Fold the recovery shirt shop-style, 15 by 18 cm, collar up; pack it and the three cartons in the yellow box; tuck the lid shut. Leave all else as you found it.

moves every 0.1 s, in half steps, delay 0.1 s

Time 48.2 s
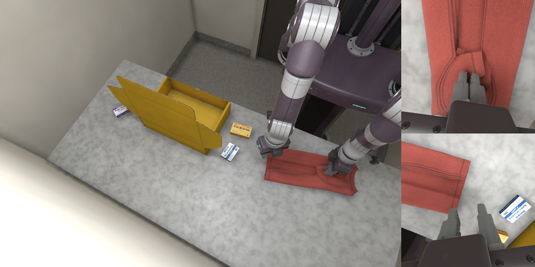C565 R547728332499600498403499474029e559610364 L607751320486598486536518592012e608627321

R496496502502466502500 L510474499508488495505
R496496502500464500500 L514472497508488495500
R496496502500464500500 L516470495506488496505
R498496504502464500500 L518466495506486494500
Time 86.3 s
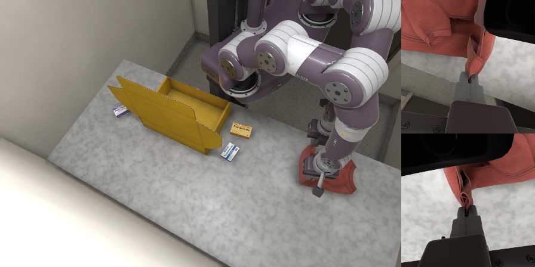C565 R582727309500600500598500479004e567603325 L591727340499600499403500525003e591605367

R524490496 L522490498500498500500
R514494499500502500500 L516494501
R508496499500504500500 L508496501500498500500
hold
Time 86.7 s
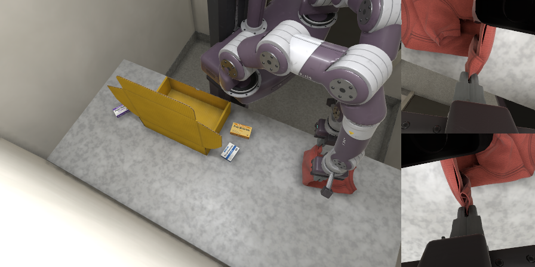C565 R587725308500600500597500477004e569603327 L595725340499600499403499524003e594604368

L500498502
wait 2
R502498502 L504500502
R506498502 L506500502
R512498499 L512500501
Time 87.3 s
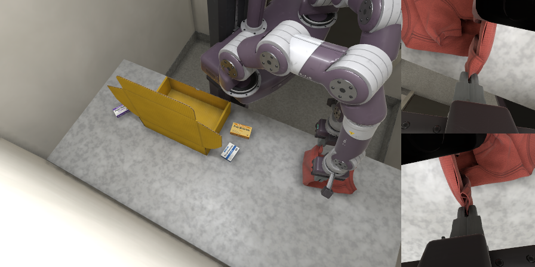C565 R587725308500600500597500476004e569603327 L596725340499600500403499524003e595604368

R518498499 L518500501
R526502496 L524500500
R530506496 L530502498
R532508494500500502500 L534506496500500502500
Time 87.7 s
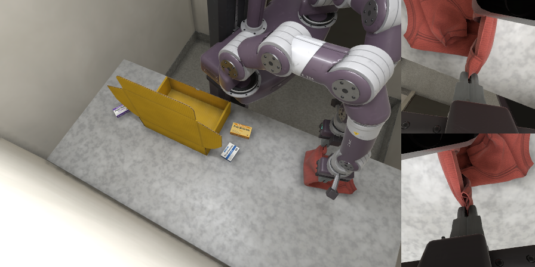C565 R591726307500600500597500476004e571604327 L599726339499600500403499524003e597604368

R532508494 L534508496
R534508494 L532510496
R532510494500500500500 L532510496500500500500
R530512496 L532512498
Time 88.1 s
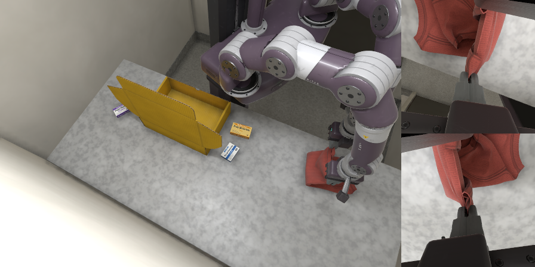C565 R598728305498600500597502476004e575609327 L607728338498600500403498524003e603607367

R530514496500500502500 L530516498500500502500
R530516496 L530518498
R530518496 L530520496500500502500
R528522496500500502500 L528522496
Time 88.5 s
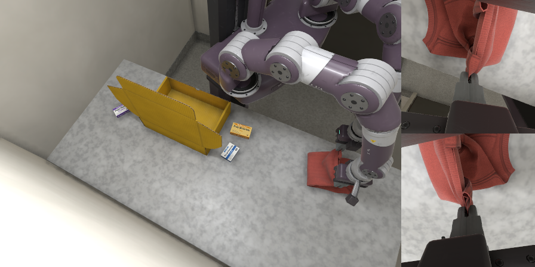C565 R605731304497600501597503476004e578615327 L614732337497600501403497524003e608611366

R528524494 L526524496500500502500
R526524494500500502500 L526524496
R524524496 L524524496500500502500
R522526496 L522524498
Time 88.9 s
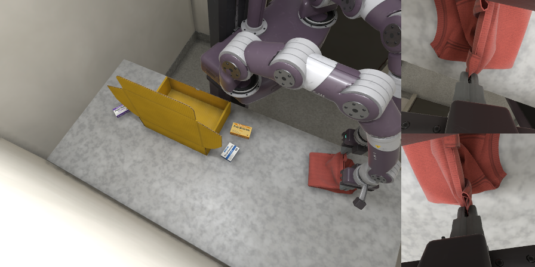C565 R611737302495600502597505476004e582623327 L620737335495600501403495524003e613617365

R522526496498500502500 L522524498500500502500
R520526497 L520526499
R518528495500500502500 L518528499500500502500
R516528495 L518528499
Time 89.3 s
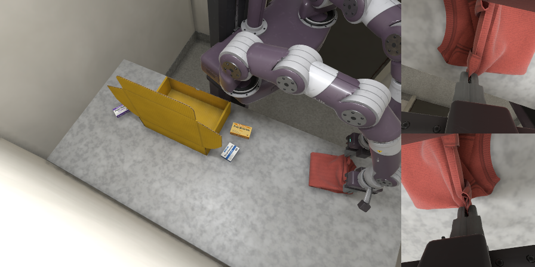C565 R616743301493600501597507476004e585632327 L625743334493600502403493524003e618624364

R514526497500500502500 L518526497498500502500
R512522497 L512522497
R508518499 L508518499500498502500
R504512500 L504512502
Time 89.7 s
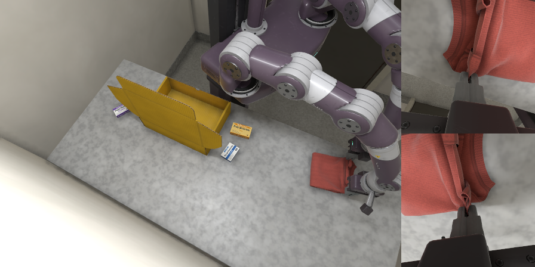C565 R620749300492600502597509476004e586642327 L628749333492600502403492524003e621631364

R502506502 L502506502
R500502502 L500502502
hold
hold
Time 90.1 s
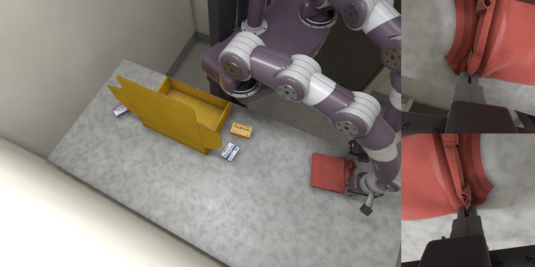C565 R621751300492600502597508476004e586645328 L629751333491600502403491523003e621633364

R502498502500500500515 L502498502500502500515
R504498500500500500507 L504498502500502500508
R504498500 L506498500
R504498500500500500505 L506498500500498500505
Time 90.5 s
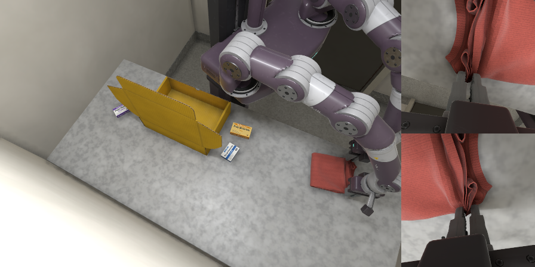C565 R622751299492600502597508476011e586645328 L630751333491600502403491524011e622633364

R504500502 L506498500
R504500502500500500504 L504500500500500500507
R506498500 L504500500
R508496499 L504498500
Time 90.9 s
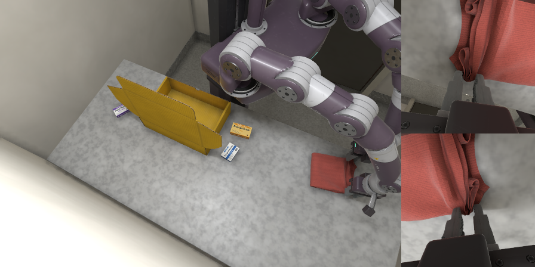C565 R623752299492600502597509476020e586647328 L631752333491600502403491524020e623634364

R506492502 L506490500
R504484502498500498506 L506482500498500498506
R504472502498500496500 L506472502498500496500
R502462502500500496500 L504462502500500494500
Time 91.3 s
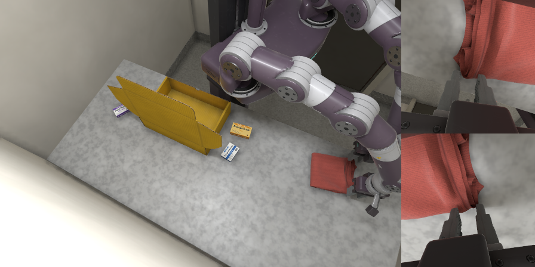C565 R625750299493600501597507476026e586647328 L633749332492600501403492524026e623633365

R500458500500500494500 L502458502500500494500
R494460502498500494500 L498462502500500494500
R486462505498500494500 L488464503500500494500
R480464507500500494500 L482466505498500494500
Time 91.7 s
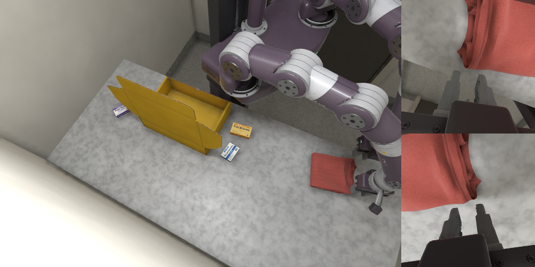C565 R624741299497600500597503476026e586636328 L633741332496600501403496524026e622625366

R480472507 L482474505
R484482505500500498500 L484482505500500496500
R490490503 L490490503
hold
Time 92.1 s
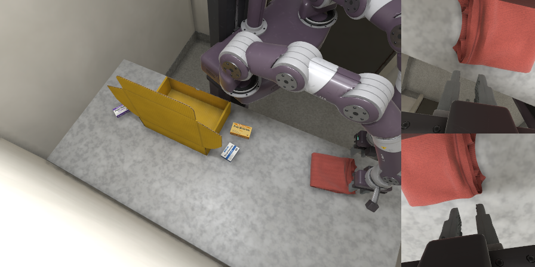C565 R621737300500600500597500476026e584627328 L630736333500600499403500524026e618618366

R500498502
hold
hold
hold
R496498504498498498500
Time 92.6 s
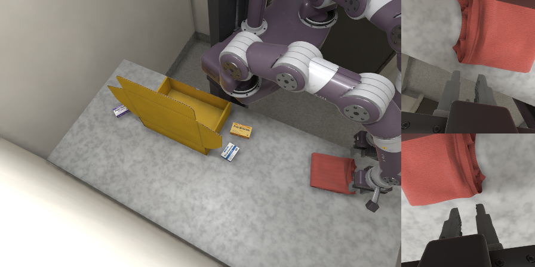C565 R621736300500600500597500476026e584627328 L630736333500600500403500524026e618618366

R492498507498498496505 L498498502500500500503
R485498513496498494500
R475502520493498492500 L498498502500500500496
R464502527493496490500
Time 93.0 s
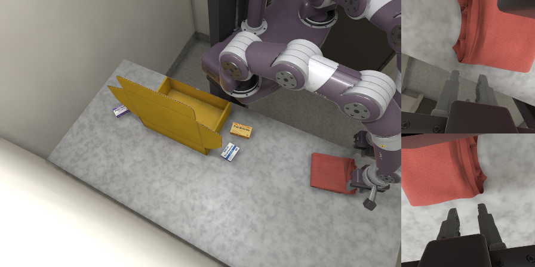C565 R619736301503600498597497477031e583624328 L630736333500600500403500524029e618618366

R452502532491496489500 L498498500500500500492
R444502532491498489500 L496498500
R442504534491498489504 L496498500
R444504530489500489500 L494498498
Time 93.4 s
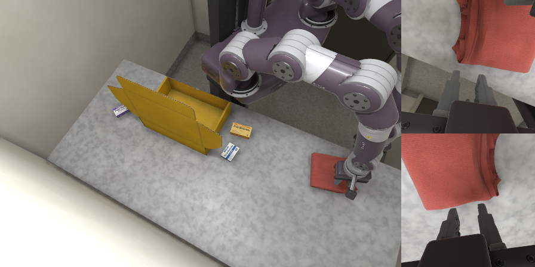C565 R610737307511599492597487480031e580617330 L629736333500600500403500524020e617618366

R446502526489502489500 L494500498500500500496
R451500520489502489500 L494500498
R461500515489502487505 L494500494
R470498506487504485500 L491502491
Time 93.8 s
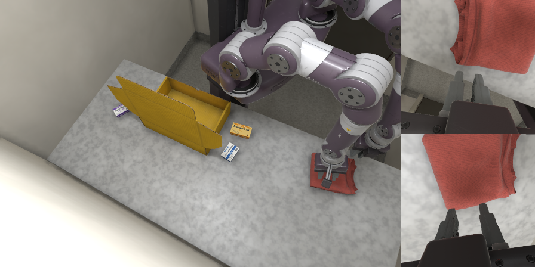C565 R598738312520597483595477481035e576614330 L628736332500600500403500524017e617619366

R478496498485504483500 L487504487500500500496
R487496489485504481500 L485506483
R491500485487502481500 L485510481500500500497
R489508491491498481500 L484510479
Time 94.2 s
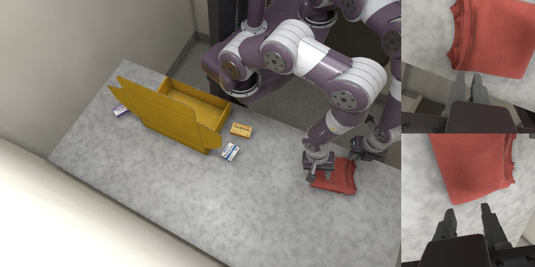C565 R593737312532591473591462482040e574616329 L626737329500600500403500524013e615621364

R488514499494496478504 L484510477
R487518513498492476500 L484512479
R484522527504490476503 L485514481498500500500
R485520537508492475500 L487514485
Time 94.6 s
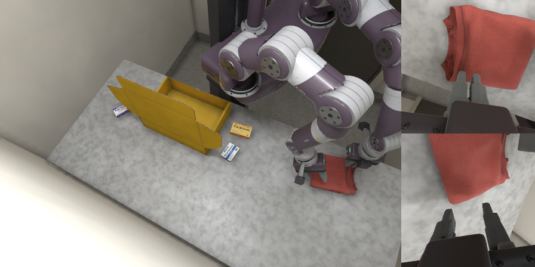C565 R591740311545584470585450485044e569624323 L623740324500600501403500524009e612626362

R485516543512492473500 L489514487498500500503
R487512547512494473500 L491516491498500500503
R489512545512496475500 L493518492498500500503
R493510537509498479504 L495520492498500500496
